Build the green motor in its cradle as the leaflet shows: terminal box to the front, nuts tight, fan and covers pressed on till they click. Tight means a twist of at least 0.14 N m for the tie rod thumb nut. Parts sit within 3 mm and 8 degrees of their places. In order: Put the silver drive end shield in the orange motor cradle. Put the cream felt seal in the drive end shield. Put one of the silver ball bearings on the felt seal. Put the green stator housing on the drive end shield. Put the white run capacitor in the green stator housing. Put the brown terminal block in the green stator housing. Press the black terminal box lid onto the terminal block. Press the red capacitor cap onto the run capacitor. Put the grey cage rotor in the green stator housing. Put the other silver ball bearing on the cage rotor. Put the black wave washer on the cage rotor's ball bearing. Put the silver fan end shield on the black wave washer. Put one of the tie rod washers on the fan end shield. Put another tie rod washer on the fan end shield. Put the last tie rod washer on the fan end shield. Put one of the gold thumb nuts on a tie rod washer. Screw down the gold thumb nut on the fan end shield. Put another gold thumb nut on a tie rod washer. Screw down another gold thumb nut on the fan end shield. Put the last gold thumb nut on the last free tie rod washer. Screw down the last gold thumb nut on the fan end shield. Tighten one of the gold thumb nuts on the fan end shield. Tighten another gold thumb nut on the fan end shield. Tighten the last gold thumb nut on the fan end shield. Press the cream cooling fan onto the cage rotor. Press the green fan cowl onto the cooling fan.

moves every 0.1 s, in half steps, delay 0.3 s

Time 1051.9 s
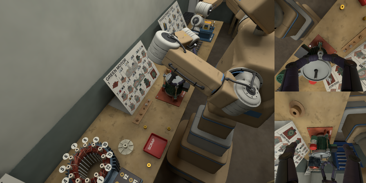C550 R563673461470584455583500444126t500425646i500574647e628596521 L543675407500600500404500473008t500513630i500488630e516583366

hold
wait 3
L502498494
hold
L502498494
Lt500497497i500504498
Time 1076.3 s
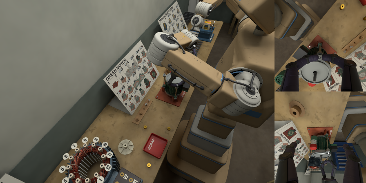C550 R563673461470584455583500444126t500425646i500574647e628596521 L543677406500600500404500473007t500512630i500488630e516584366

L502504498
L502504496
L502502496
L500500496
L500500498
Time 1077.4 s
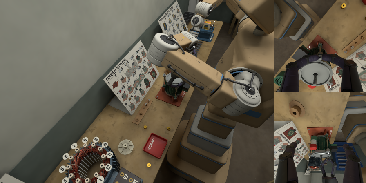C550 R563673461470584455583500444126t500425646i500574647e628596521 L543678406500600500404500473007t500512630i500488630e515585367

hold
hold
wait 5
L502486496
L500472496
L496462494
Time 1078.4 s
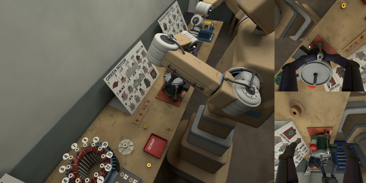C550 R563673461470584455583499444126t500425646i500574647e628596521 L543678406500600500404500473020t500519630i500482630e515585367

L490458494500504500500
L476470488500512500500
L462484483500522500500
L454494479500526500500
L450498477500526500500e487492464
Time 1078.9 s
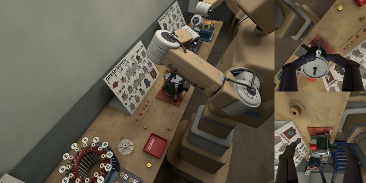C550 R563673461470584455583500444126t500425646i500574647e628596521 L541671405499600501403500476020t500519630i500482630e515580363

L448500475500528500500
L448500475500528500500
L448500477500526502500
L448502477500526502500
L450512483500526502500
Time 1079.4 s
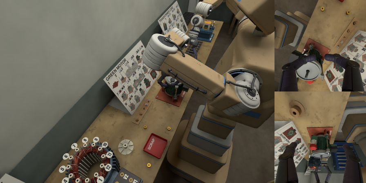C550 R563673461470584455583500444126t500425646i500574647e629596521 L529670401500600501400500498020t500519630i500482630e512579355

L454522489500524500500
L460530497500522500500
L462534501500520502500
L466538504500520502500
L466540504500520502500
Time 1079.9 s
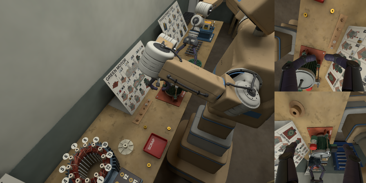C550 R563673461470584455583500444126t500425646i500574647e629596521 L514675397501600501403500523020t500519630i500482630e508582348

L464540505502520500500
L460540505502520500500
L462542507502520502500
L466544506500518502500
L472546506500512502500
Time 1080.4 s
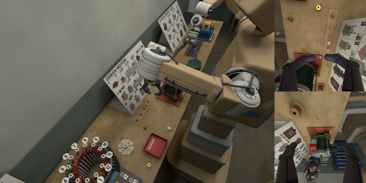C550 R563673461470584455583500444126t500425646i500574647e629596521 L504686399501600500409501540020t500519630i500482630e506589351

L478548504502506502500
L486552504
L488552504
L494550502
L498544500
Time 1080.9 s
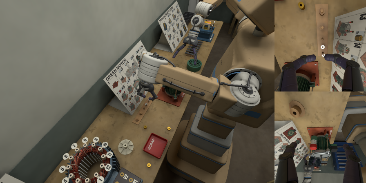C550 R563673461470584455583500444126t500425646i500574647e629596521 L498698401500600500413500549020t500519630i500482630e506596355

L500532498
L500520498
L500510498
hold
hold
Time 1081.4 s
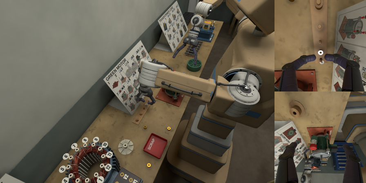C550 R563673461470584455583500444126t500425646i500574647e629596521 L496710402500600501413500549020t500519630i500482630e507606359

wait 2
L502500498t500498499i500502499
L502504498t500496498i500505498
L502508496t500498500i500501500
L502510496t500498499i500503499
L502510498t500498499i500503499
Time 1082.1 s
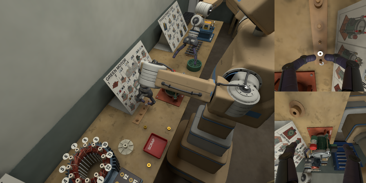C550 R563673461470584455583500444126t500425646i500574647e629596521 L496711402500600501413499549017t500517629i500483630e507607359

L502508500t500501500i500501500
L502506498t500499500i500503499
Lt500501502i500498502
L500500496
Lt500501501
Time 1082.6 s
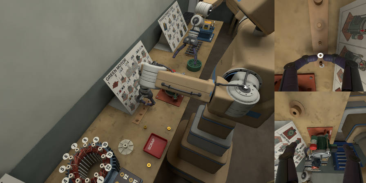C550 R563673461470584455583499444126t500425646i500574647e629596521 L496714403500600501413499549012t500515629i500486629e507609360

hold
L502498498
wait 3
Lt500494500i500505500
hold
L500498498i500505500
Lt500500498i500503498
Lt500498497i500506496
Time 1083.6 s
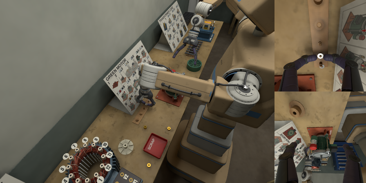C550 R563673461470584455583499444126t500425646i500574647e629596521 L496714403500600501413499549011t500513630i500486631e507609360

Lt500498498
Li500505498
hold
hold
hold
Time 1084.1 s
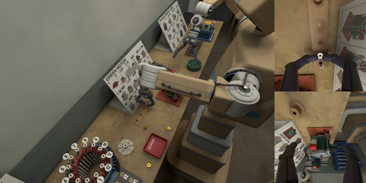C550 R563673461470584455583499444126t500425646i500574647e629596521 L496714403500600501413499549009t500513629i500487630e507609360

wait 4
L502496496
L502492496
L502488496
L502486496
L502484496
L500482498
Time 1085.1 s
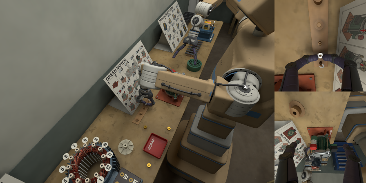C550 R563673461470584455583499444126t500425646i500574647e629596521 L496713403500600501413499549009t500513630i500488630e507609360

L500480498
L500482498
L502484496
L502488496
L502492496
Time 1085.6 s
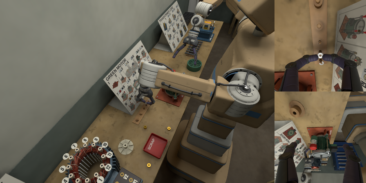C550 R563673461470584455583500444126t500425646i500574647e629596521 L496709402500600501413499549009t500513630i500488630e506606359

hold
hold
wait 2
L502488496
L504476496
L506460496
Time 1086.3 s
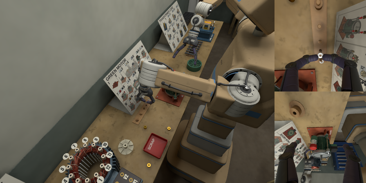C550 R563673461470584455583499444126t500425646i500574647e629596521 L496708402500600501413499549009t500513630i500488630e506605358

L508452496
L508448498
L508448498
L510448500500498498500
L514448500500494498500
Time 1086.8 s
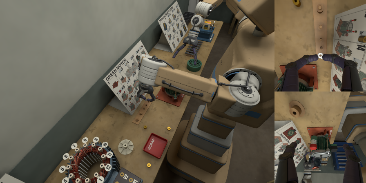C550 R563673461470584455583499444126t500425646i500574647e629596521 L497700402499600501413499549009t500513630i500488630e506600356

L514450504498492500500
L514450508498492500500
L516452510500492500500
L516450510500490500500
L516450508500490500500
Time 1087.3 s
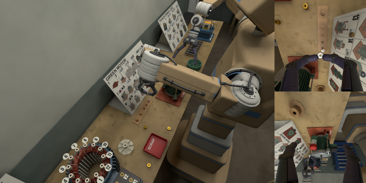C550 R563673461470584455583499444126t500425646i500574647e629596521 L500687403500600501411499545009t500513630i500488630e507592354

L516450510500490498500
L516452510500492498500
L516456510500492500500
L518462514500490500500
L520470518500488500500
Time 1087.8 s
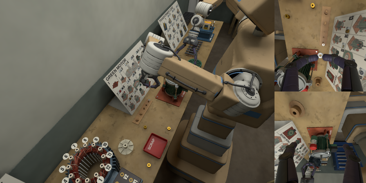C550 R563673461470584455583499444126t500425646i500574647e629596521 L504673407500600501407500537009t500513630i500488630e510584355

L524478524500488500500e518486528
L530486528500486500500e524486534
L532492532500484500500e525492536
L532494534500484500500
L532494534500486498500
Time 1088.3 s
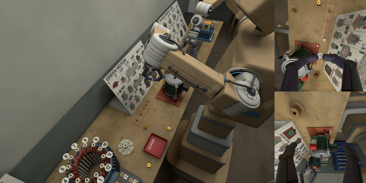C550 R563673461470584455583500444126t500425646i500574647e628596521 L510667412500600501404499527009t500513630i500488630e514579360

L533496536500486500500
L533496536502486500500
L535498536502484500500
L534498534502484500500
L535498536500486500500e535504540
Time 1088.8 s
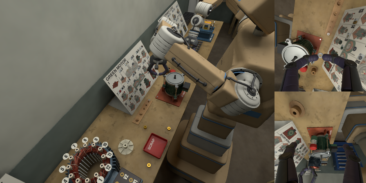C550 R563673461470584455583499444126t500425646i500574647e628596521 L518666422500600500401500514009t500513630i500488630e520580370

L533498536500486500500e537504539
L530502534502486500500
L522514522502490500500
L510524508e506532518
L504522500e500530512
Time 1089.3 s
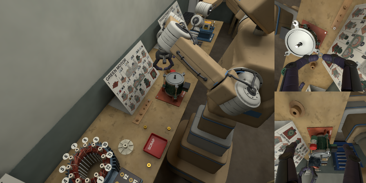C550 R563673461470584455583500444126t500425646i500574647e628596521 L526666432500600500400500500009t500513630i500488630e528581379

L502516498
L502506496
hold
hold
hold
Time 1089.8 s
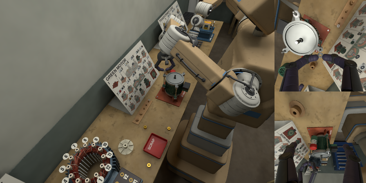C550 R563673461470584455583500444126t500425646i500574647e628596521 L528671434500600501400500499009t500513630i500488630e528586381

hold
hold
hold
L500498494
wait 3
L502500496
L502504496
L500508496e506498506
L500508496
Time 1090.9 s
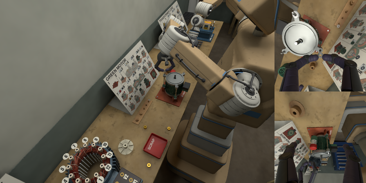C550 R563673461470584455583499444126t500425646i500574647e628596521 L527671434500600501400500499009t500513630i500488630e528587381

L500506494
L502506494
L502506496
L502508496
hold
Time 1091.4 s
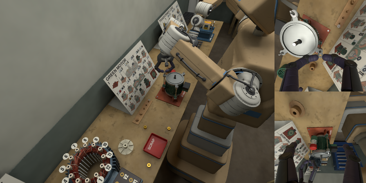C550 R563673461470584455583500444126t500425646i500574647e628596521 L527674433500600501400500499009t500513630i500488630e528586381

hold
hold
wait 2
L500498498
L502498500
hold
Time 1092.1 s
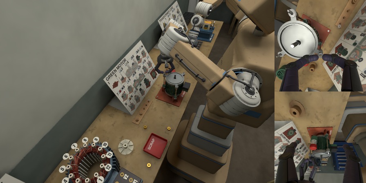C550 R563673461470584455583500444126t500425646i500574647e628596521 L527675433500600501400500499009t500513630i500488630e527587381

hold
L500498496
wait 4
L502500496
hold
L502500496
hold
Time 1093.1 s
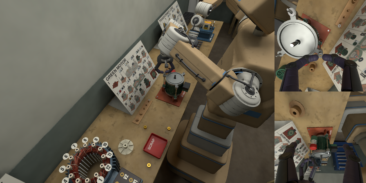C550 R563673461470584455583500444126t500425646i500574647e628596521 L527676434500600501400500499009t500513630i500488630e528588381

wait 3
L502498496
hold
L502500496
hold
L502500496
L502500496
hold
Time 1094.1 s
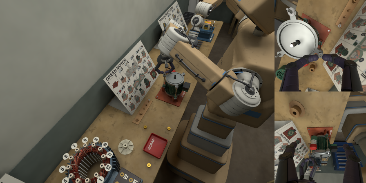C550 R563673461470584455583500444126t500425646i500574647e628596521 L527676434500600501400500499009t500513630i500488630e527588381

hold
L500498496
hold
hold
L502498496t500497499
Lt500498500i500503499
